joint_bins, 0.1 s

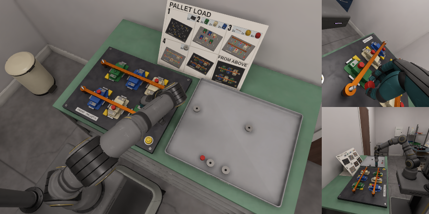R joints 59 32 43 96 14 72 -113, 433 -73 111, -1 -1 -100, 1 100 -1, 12, tips 12 27 104, 20 52 105, 5 50 105. Torso joints 541. Base. Camera 162 -325 869, 36 26 -90, 47 -88 -7

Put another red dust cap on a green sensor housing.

114 134 129 121 126 125 137 0 128 128 128 128 128 128 128 128 128 128 128 128 128
